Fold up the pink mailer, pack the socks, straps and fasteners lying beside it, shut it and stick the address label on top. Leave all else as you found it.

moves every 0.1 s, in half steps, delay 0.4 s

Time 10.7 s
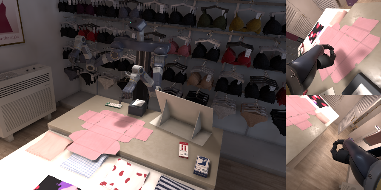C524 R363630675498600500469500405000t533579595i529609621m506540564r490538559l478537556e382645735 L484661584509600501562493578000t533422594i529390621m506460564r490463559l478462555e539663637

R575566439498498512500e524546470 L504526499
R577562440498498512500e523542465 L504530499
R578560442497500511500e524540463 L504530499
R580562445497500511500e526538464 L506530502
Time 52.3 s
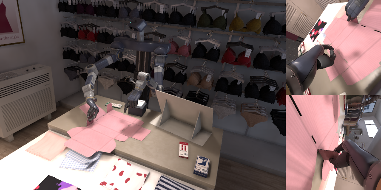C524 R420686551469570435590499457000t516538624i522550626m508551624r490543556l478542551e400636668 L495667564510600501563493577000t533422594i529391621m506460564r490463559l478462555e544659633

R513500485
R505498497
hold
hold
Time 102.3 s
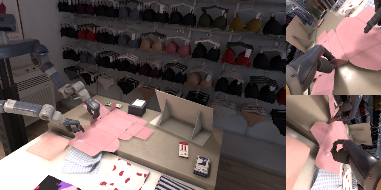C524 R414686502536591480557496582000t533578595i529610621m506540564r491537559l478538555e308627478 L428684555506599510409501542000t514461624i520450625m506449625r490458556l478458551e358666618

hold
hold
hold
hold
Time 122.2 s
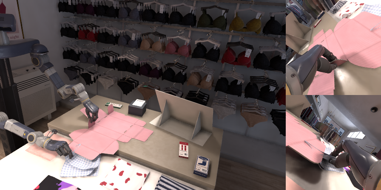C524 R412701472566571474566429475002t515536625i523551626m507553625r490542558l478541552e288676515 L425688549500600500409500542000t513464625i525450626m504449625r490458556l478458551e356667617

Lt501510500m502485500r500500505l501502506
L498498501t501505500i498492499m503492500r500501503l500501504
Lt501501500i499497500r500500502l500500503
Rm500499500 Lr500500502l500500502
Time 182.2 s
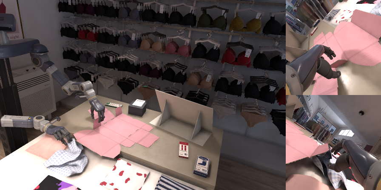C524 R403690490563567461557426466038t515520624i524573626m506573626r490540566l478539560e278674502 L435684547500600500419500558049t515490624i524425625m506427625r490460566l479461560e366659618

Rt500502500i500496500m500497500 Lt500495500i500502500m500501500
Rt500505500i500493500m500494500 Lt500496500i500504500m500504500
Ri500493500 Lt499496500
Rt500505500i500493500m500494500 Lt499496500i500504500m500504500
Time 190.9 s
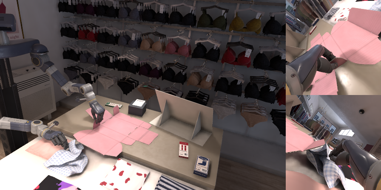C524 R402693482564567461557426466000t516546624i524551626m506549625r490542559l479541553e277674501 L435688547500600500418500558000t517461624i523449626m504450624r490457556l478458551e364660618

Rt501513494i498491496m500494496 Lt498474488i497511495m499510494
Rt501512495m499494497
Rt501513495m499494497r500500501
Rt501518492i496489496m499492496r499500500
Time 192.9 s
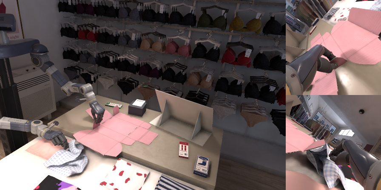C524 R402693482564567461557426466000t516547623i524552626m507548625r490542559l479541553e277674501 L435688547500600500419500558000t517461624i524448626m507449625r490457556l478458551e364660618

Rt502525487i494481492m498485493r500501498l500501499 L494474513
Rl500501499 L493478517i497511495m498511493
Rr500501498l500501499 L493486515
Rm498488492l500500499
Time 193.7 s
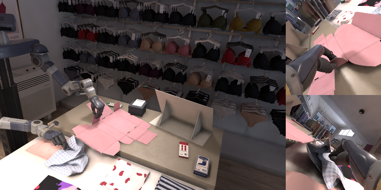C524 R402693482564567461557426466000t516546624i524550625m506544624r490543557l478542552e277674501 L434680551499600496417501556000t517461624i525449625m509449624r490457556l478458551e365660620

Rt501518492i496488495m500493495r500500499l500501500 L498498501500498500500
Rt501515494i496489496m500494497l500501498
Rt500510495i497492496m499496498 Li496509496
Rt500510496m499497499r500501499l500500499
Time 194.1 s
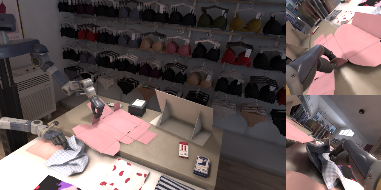C524 R402693482564567461557426466000t516545624i525553626m506549625r490541561l479540556e277674501 L434680551498600497417501556000t516461624i524448625m509449624r490457556l478458551e365660620

hold
Rt502519491i496486495m499492496r500501499l500500499 Li497511495
Ri496486495r500501498l500500498
Rt502517492i496487495m501494496
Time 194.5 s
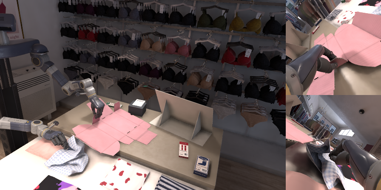C524 R402693482564567461557426466000t517547623i524552626m506547624r490541561l478540555e277674501 L434680551498600497417501556000t517461624i525449625m509449624r490457556l478458551e365660620

Rt502515493
Rt502512495i497490496m502497498
Rt500507497i497492497m500499499l501500500
Rt499504498i497492497m499500500r500499501l501500501
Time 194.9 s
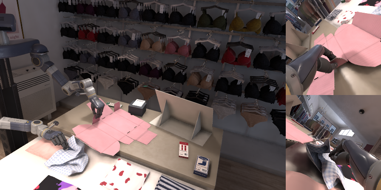C524 R402693482564567461557426466000t515550622i524551626m503545623r490542559l478540554e277674501 L434680551498600497417501556000t516461624i524449625m508449624r490457556l478458551e365660620

hold
R496484501t499501499i498496498m500503500r499500502l500500502e501496490 L494504498
R492464500502500501500t499498500i499497498m501503501r499500503l500499504 L489514497
R490458497508500509500t499486502i500507500m501512502r500500504l500499504 L485520495502500499500
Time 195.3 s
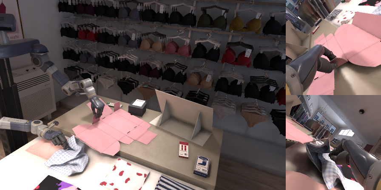C524 R402693482564567461557426466000t517549623i525553627m506546623r490542558l478540553e277674501 L434680551498600497417501556000t516461624i525449625m508449624r490457556l478458551e365660620

R494462498515498519500t499482503i501509500l500499504 L485522495
R500470500523494526500t498484502i499507499m500512502r500500502l500500502 L489522497502500499500
R503484503530492532500t499483500i499512499m500516501r500500502 L490520497502500499500
R505490504531492537500t500495500i499504500m500508501l501500501 L492514498
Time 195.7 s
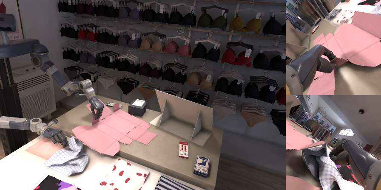C524 R401689482563568462558427465000t516549622i525554626m506547623r490542561l479540556e276674500 L433682550498600497417500556000t516461624i525449625m508449624r490457556l478458551e364661620

R507490504533492537500t500489500i500510500m500512500r500499501e549422435 L496506501
R505490504531492535500t500495500i500504500m500505500r500499501
R503490503527494529500t500487500i500512500m500512500
R503492505519496520500t500488500i500512500m500512500
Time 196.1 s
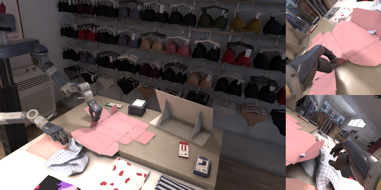C524 R401684482548585478573448456022t515528624i524566625m506565625r490542565l478539559e280666490 L430687549499600499417500556000t516461624i525449625m508449624r490457556l478458551e362663620

hold
hold
Rt500498500
hold
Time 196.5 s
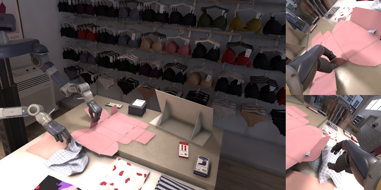C524 R402683483528596497584474452038t515521624i524573625m506573625r490541566l479539560e289652480 L430688549500600499417500556000t516461624i525449625m508449624r490457556l478458551e361664620

R491498508494500492500t500501500i500499500m500499500
R482498519483502480500t500501500 Lt498474488i497510496m497513493
R471498533473504471500t500504500i500498500
R466496542469506463500t500501500i500499500e444572548 L498498501501502498500m498511495
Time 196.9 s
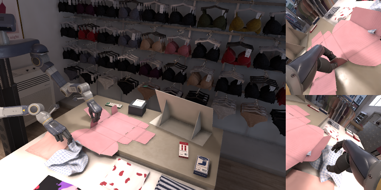C524 R402683484524597501585479452057t515511624i524583625m506583625r490541566l479539560e291650479 L430688549500600499417500556000t516461624i525449625m508449624r490457556l478458551e361664620

R468498545466506460500t500502500i500499500m500499500e440576566 Lt500475488m502506497
R471500541466506460500t500500501e443574577 Lm503505498
R479506533471504466500t500500501m500499500e457554566
R503520518480502477500t500499500e486526538 Li496511495m500510495
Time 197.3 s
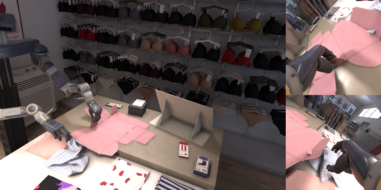C524 R398682488540591487579459455054t515513624i524581625m506582625r490541566l479539560e284658483 L430688549500600499417500556000t514461624i525449625m503449624r490457556l478458551e361664620

R521530500491500489500t500500499
R528530490497500497500
R527520485 Lt500476489i496512495
R525512487
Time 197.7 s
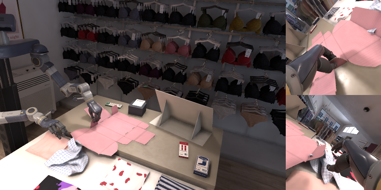C524 R394683494561572466563430465053t515513625i524581625m506581625r490541566l479539560e272673497 L430688550500600499417501556000t515460623i525448626m505448625r490457556l478458551e361664620

R524508484
R522504484 Li497514494
R523502486
R522502488
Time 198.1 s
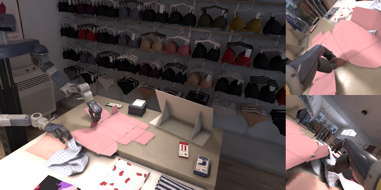C524 R401688492563569464561428466053t515513624i524581625m506581625r490541566l479539560e276673498 L430688549500600499417500556000t514460623i524448625m504448625r490457556l478458551e361664620

R520502489 Li496511495m501509495
hold
Rt500505500i500495500m500495500
R498498501 Lm500510494
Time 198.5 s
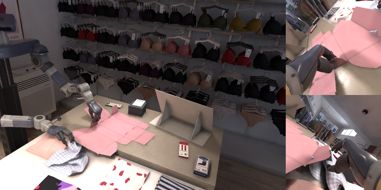C524 R406690488563569464561428466053t515513624i524581625m506581625r490541566l479539560e281670497 L430688549500600499417501556000t514461623i526449625m504448625r490457556l478458551e361664620

Ri500495500m500495500
Rt500504500i500495500m500496500
Ri500495500m500496500
Rt500503500i500495500m500496500 Lt501476489i495512495m501510495
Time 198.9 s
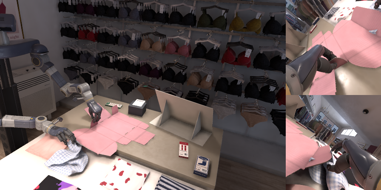C524 R408690487563569464561428466048t515515624i524578625m506578625r490541566l479539560e284669496 L430688549500600499417501556000t515461623i526449625m505448625r490457556l478458551e361664620

Rt500503500i500495500m500496500
Rt500504500i500495500m500496500
Ri500494500m500496500 Li496514494m499512494
Rt500504500i500494500m500496500
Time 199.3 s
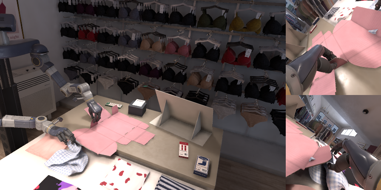C524 R408690487563569464561428466038t515520624i524573625m506573625r490541566l479539560e284669496 L430688549500600499417500556000t515461623i525449625m504448625r490457556l478458551e361664620

Rt500504500i500494500m500496500
Rt500504500i500494499m500496500 Li494512495m498511493
Rt500504500i500494499m500496500
Rt500504500i500494500m500496500
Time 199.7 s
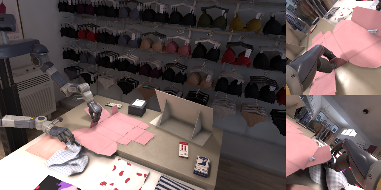C524 R408690487563569464561428466029t515524624i524567626m506568625r490541566l479539560e284669496 L430688549500600499417501556000t515461623i526449625m507449625r490457556l478458551e361664620

Rt500504500m500496500 Lt502476489i496514493m502509495
Rt499504500i500495500m500496500
Rt499504500i500494500m500495500 Li498516492
Rt500505500i500494500m500495500 Li500518491m501511494
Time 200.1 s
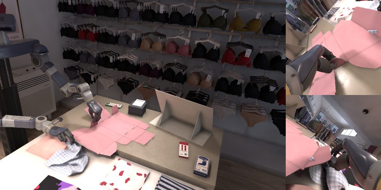C524 R408690487563569464561428466018t516528624i524559625m506563625r490541566l479539560e284669496 L430688549500600499417501556000t514461623i523449626m503448625r490457556l478458551e361664620

Rt500505500i500494499m500495500
Rt500505500i499493498m500495500 Li498515493
Rt500505500m500495500 Lm498512493
Rt500507500i499496499m500495500 Li497513494m497513493
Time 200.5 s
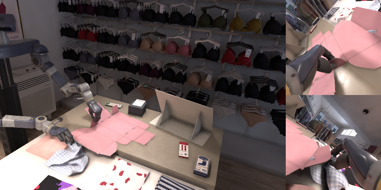C524 R408690487563569464561428466008t515533624i524554626m506557625r490541566l479539560e284669496 L430688549500600499417501556000t513460623i521449625m505448625r490457556l478458551e361664620

Rt500506499m500494499 L498498499500500500500
Rt501510497i498495498m500495497 Li495511495m496513492
Rt502518494i497491497m499491495r500500497l500500498
R498498501t502520493i497490496m499490495
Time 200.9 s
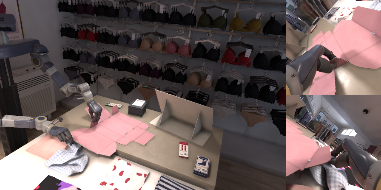C524 R408690487563569464561428466002t515535625i524550626m506553626r490541566l479539560e284669496 L430688550500600499417501556000t515461623i525449625m509449625r490457556l478458551e361664620

R496494499r500500497l501500497 Lt503475489i497514494
R495490496r500500497
R494486494l501501497
R495484494r500500497 Li494510495
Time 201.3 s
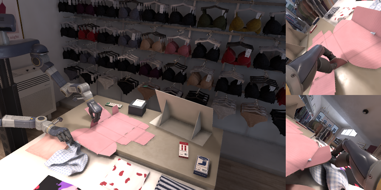C524 R408690487563569464561428466000t515536625i524550626m507552626r490541564l479539559e284669496 L430688549500600500417500556000t514461623i523449625m508449625r490457556l478458551e361664620

R495484496l500500498
R497486497t501520493r500501497l500500498e501492490
R496490499t501521493l500500498 Li496513494
Ri496490496r500501498l500501498
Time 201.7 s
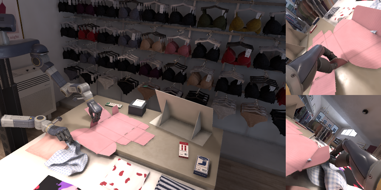C524 R408688486563569464561428466000t516536625i525550626m508551627r490540561l479540555e283669495 L430688549500600500417500556000t516462624i527450625m508449625r490457556l478458551e361664620

Rt501522492m497490494r499501498
Rt501523492i495489496m497489494l500501499 Lt503475488i495511495
Rr500501499l500501499
Rt502524491i495488495m499488494r500501499
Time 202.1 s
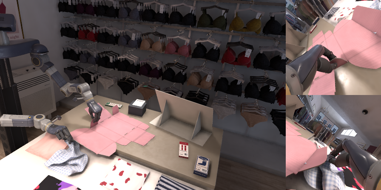C524 R407686486563569464561428467000t516536625i525550626m508551627r490541558l479540553e283668494 L430688549500600500417500556000t515461624i525449625m508449625r490457556l478458551e361664620

hold
Rt503526490m498488493
Ri497487495m496488493
Rt503527490
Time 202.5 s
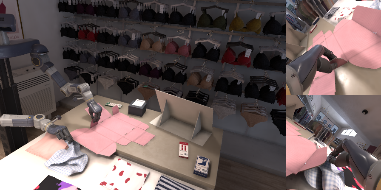C524 R407686486563569464561428466000t514536626i524550625m507551627r490542556l478541551e283668494 L430688549500600500417500556000t515461623i526449625m508449625r490457556l478458551e361664620

R489502497t503528489m498487492
R480508492m500486492
R478510489t504529488 Lt504475489i495512494
R481508488
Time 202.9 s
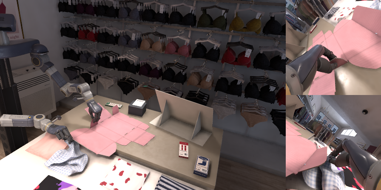C524 R407686486563569464561428466000t515536626i525549625m506551627r490543556l478542551e283668494 L430688549500600500417500556000t515461623i526449625m508449625r490457556l478458551e361664620

R479510487t503530487i493488494
R481510488t503531487i493487494m496486492
R483506488
R483504487t504531487i497483493
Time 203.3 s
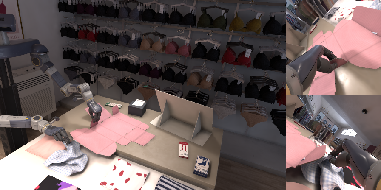C524 R404688484563569464561428466000t515536626i527549625m508551626r490543556l478542551e279670495 L430688549500600500417500556000t516461623i525449625m508449625r490457556l478458551e361664620

R483502487m498486492
R484500485t505532486m498485491
R486498483e490496491
R488496486t504534485i492487494
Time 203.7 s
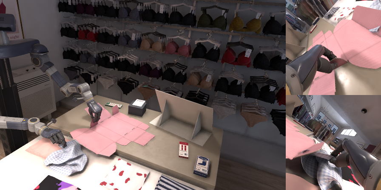C524 R400690481563569464561428466000t513537625i520551626m507550626r490543556l478542551e275671496 L430688549500600500417500556000t516461623i525449625m508449625r490457556l478458551e361664620

R492496491m498484490
Rt504535484i492486493m498483490 Lt505475489
hold
hold
